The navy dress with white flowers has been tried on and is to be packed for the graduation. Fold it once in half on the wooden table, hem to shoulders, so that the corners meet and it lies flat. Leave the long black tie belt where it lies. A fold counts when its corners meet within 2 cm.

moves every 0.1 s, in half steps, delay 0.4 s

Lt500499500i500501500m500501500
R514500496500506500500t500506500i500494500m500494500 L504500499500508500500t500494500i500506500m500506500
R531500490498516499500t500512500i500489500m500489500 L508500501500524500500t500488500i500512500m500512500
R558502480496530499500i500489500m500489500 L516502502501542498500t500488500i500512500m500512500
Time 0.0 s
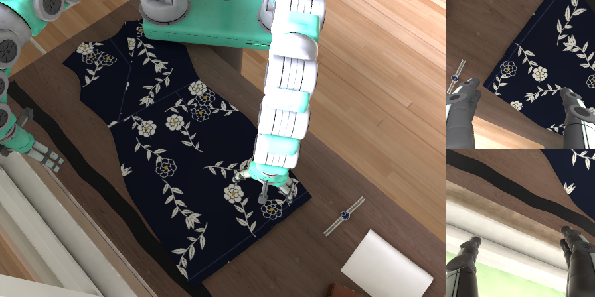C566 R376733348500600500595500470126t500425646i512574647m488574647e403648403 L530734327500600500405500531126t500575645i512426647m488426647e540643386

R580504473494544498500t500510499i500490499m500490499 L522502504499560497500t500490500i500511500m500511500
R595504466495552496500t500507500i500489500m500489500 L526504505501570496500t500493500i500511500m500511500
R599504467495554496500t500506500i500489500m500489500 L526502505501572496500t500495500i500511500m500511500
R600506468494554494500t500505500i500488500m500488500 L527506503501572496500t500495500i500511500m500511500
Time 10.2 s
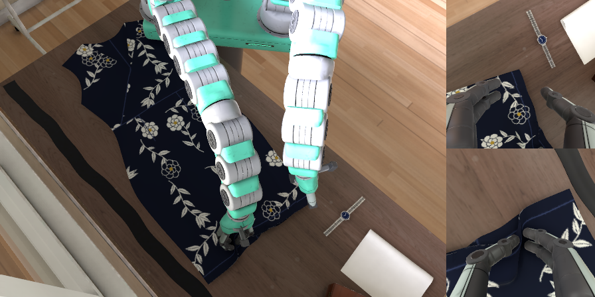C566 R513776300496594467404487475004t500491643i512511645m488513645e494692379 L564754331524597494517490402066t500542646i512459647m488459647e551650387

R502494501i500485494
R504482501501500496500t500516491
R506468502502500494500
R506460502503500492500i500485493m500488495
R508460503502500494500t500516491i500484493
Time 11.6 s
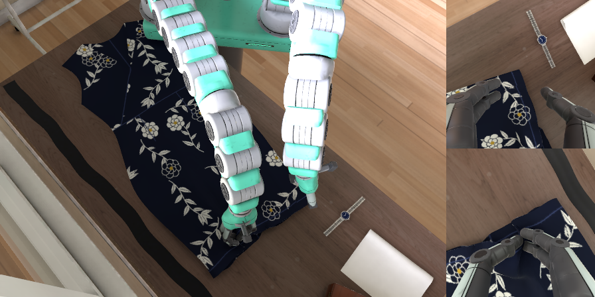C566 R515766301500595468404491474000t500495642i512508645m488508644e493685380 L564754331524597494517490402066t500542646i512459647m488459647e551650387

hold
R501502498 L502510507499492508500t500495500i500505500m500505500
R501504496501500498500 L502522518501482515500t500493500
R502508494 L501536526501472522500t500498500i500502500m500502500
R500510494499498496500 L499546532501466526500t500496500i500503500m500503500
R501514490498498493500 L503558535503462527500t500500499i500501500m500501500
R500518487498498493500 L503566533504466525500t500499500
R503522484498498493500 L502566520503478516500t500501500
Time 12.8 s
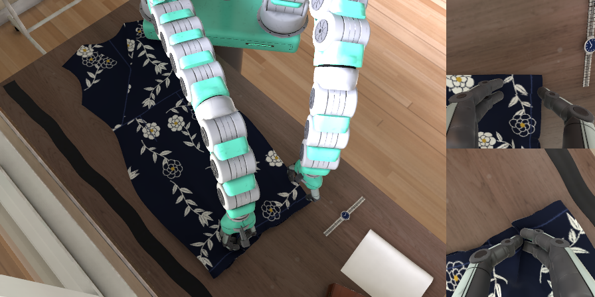C566 R515770298505595468404496473000t500495642i512507645m488508644e491688378 L564770340501600500549499413056t500537645i512464647m488464647e566656387

R499500497
hold
hold
hold
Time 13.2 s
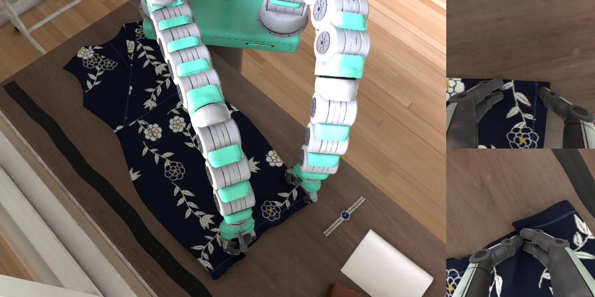C566 R516773295509594467404500471000t500495642i512507645m488508644e489693376 L564777340499600500551501414056t500537646i512464647m488464646e568662384

R501500498
hold
R501500498 Lm500501501
hold
R501500498
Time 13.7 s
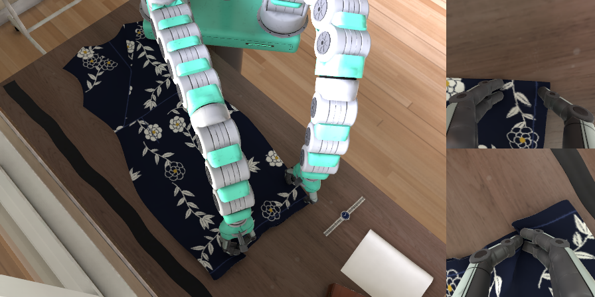C566 R516773295510594467404500471000t500495642i512507645m488508644e489693376 L564777340499600500551501414056t500537646i512464647m488464646e568662384

hold
hold
L500504500502500501500t500498500i500502500m500502501
Rt500508495i500492496m500495497 L502504501504500501500t500495500i500505500m500505500
Rt500486502i500513501m500514502
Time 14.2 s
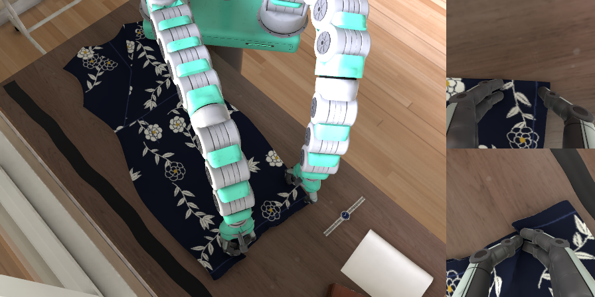C566 R516773295510594467404500471000t500495642i512507645m488508644e489693376 L564777340499600500551501414056t500537646i512464647m488464646e568662384

Rt500470504i500530502m500528503 L500504500t500495500i500505500m500505500
Rt500463503i500530502m500528503 Lt500495500i500505500m500505500
Ri500525501m500524501 L500504500502500501500t500495500i500505500m500505500
Ri500513499 Lt500495500i500505500m500505500
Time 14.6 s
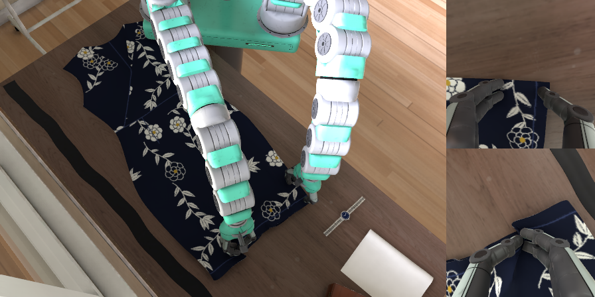C566 R516773295510594467404500471000t500495642i512507645m488508644e489693376 L564777340498600502551503414054t500536645i512465647m488464647e569662384

R500496500t500496500 Lt500495500i500505500m500505500
R500480500t500499500 Lt500495500i500505500m500505500
R496460501i500501500 L500504500502502501500t500495500i500505500m500505500
R487436500500502500500 Lt500495500i500505500m500505500
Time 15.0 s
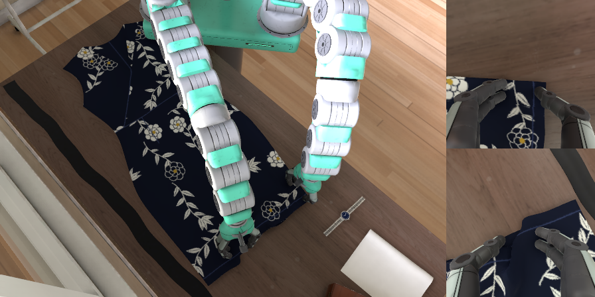C566 R516773295510594467404500471055t500462646i512535647m488534647e489693376 L564777340498600502551503414044t500531645i512471647m488468646e569663384

R477418498500504500500 L500504500502500501500i500505500m500505500
R468412499500504500500 Lt500496500i500506500m500505500
R460414499500504500500 Lt500496500i500506500m500505500
R452416498498506499500 Lt500496500i500506500m500505500
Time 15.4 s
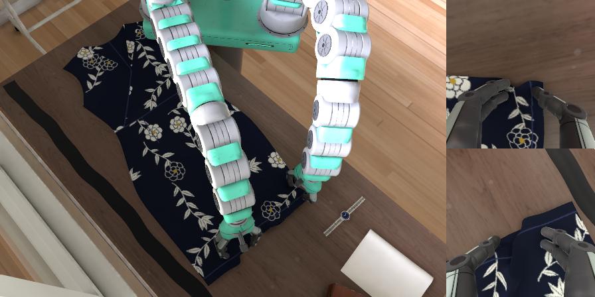C566 R516769295510594467404500471066t500458645i512541646m488541647e488691377 L564777340498600503551504414035t500526645i512475647m488473646e569663383

R449418499498506499500 Lt500496500i500506499m500505500
R451430500498506499500 Lt500496500i500506499m500505500
R456442499500506500500 Lt500496500i500506499m500505500
R465456498500506500500 Lt500496500i500506500m500505500
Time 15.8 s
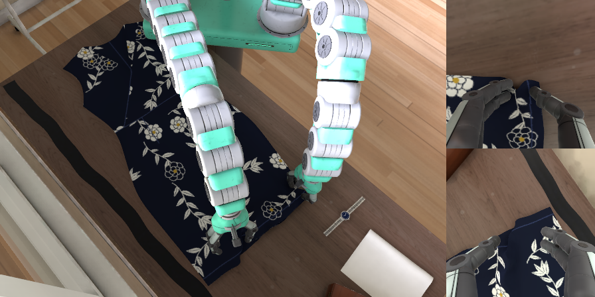C566 R509752295509594466403500474066t500458645i512541647m488541647e485679379 L564777340498600504551504414027t500522645i512480647m488477647e569663383

R475468498 Lt500496500i500505500m500505500
R488484498 Lt500495500i500505500m500505500
Li500506500m500505500
R500500500500500500500 Lt500495500i500506500m500505500
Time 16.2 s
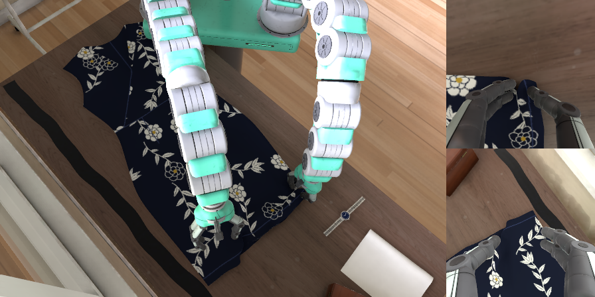C566 R500737295508593464402500478066t500458645i512541647m488541647e479668381 L564777340497600504551505414019t500519645i512485647m488481647e569663383

Lt500495500i500506500m500505500
Lt500495500i500506499m500505500
Lt500495500i500507499m500506500
R499502502 Lt500494500i500502499m500506500
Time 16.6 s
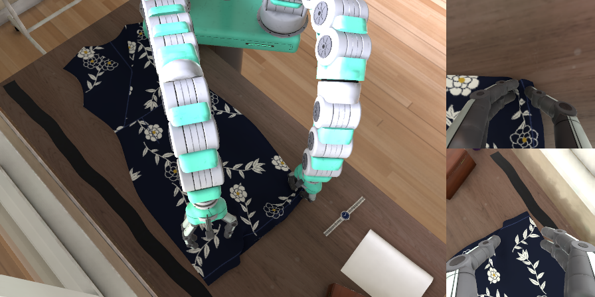C566 R496733294508593464402500480066t500458645i512541647m488541647e477666381 L564777340497600504551505414010t500514645i512490647m488485647e569663383

Lt500494499m500506499
Lt500493497i500507497m500505498
Lt500485492i500515494m500513494
Lt500477487i500521490m500519491
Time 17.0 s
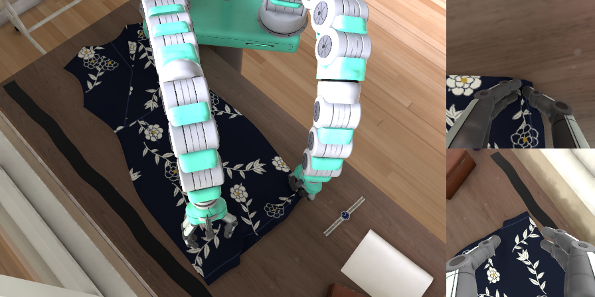C566 R496733294508593464402500480066t500458645i512541647m488541647e477666382 L564776340497600504551505414003t500511646i512493647m488488647e569663383

Lt500478486i500520489m500518491
Lt500482489i500517491
Li500517491m500512494
hold
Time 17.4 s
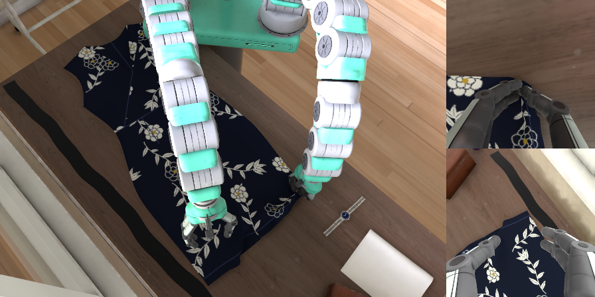C566 R496733295508593464402500480066t500458645i512541647m488541647e477666382 L564777340497600504551505414000t500506645i512495647m488492646e569663383

L499500502
L497486501
L497472501
L497458503m500513494
L499456504
L499470504i500517491
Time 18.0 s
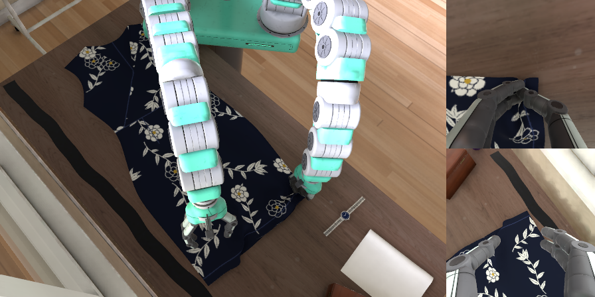C566 R496733295508593464402500480066t500458645i512541647m488541647e477666382 L564777340498600504551505414000t500502643i512499646m488497644e569663383

hold
hold
hold
Lm500513493
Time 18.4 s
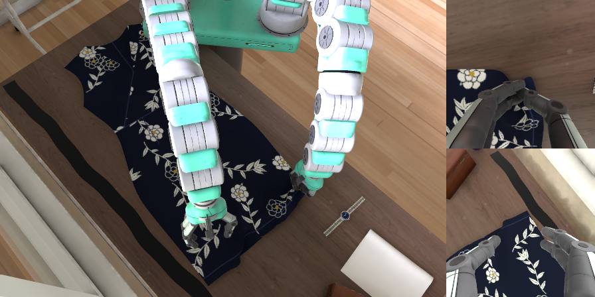C566 R496733295508593464402500480066t500458645i512541647m488541647e477666382 L563769340498600503551504414000t500502643i512499646m488498644e569658386

L500494500i500517490
L497472503501500504500
L491444507499498508500
L485412514497496514500
L476388519498494518500
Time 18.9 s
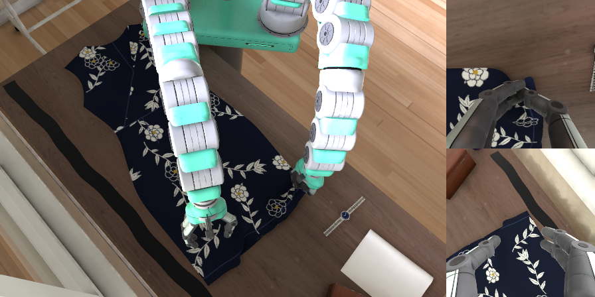C566 R496733295508593464402500480066t500458645i512541647m488541647e477666382 L563768341498600504551505414000t500502643i512500646m488498644e569657386

L472378524499494521500
L467380527499494521500
L462380531499494521500
L458386534499494521500
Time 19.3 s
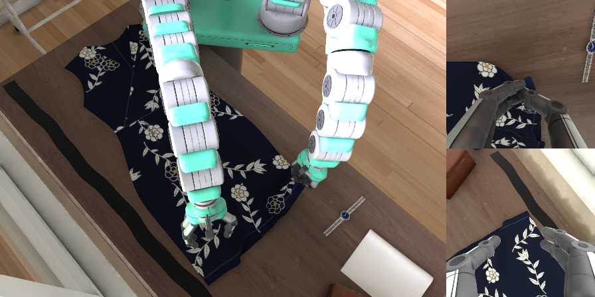C566 R496733295508593464402500480066t500458645i512541647m488541647e477666382 L561755343491600502552507415000t500502643i512500646m488498644e571650391

R502500501 L459398532500496519500
L463418532500496517500
L470438525502498513500
L477458517501498509500
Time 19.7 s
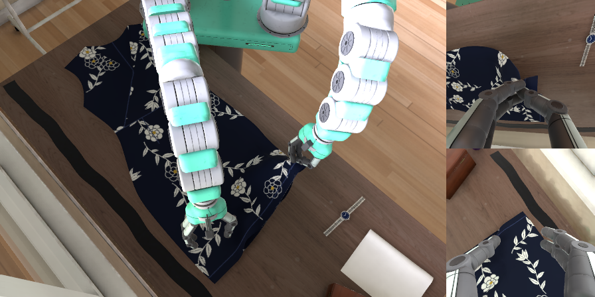C566 R496733295508593464402500480066t500458645i512541647m488541647e477666382 L554730349477597499555512417000t500502643i512500646m488499644e577636404

L488478509
L497490503501500503500
L500498500
hold
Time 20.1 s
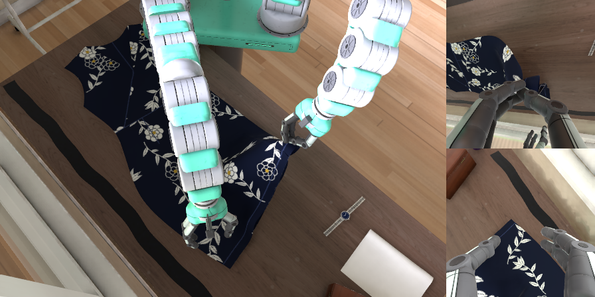C566 R496733295508593464402500480066t500458645i512541647m488541647e477666382 L546715354467595498555517418000t500502643i512500646m488499644e579627414

hold
hold
hold
hold
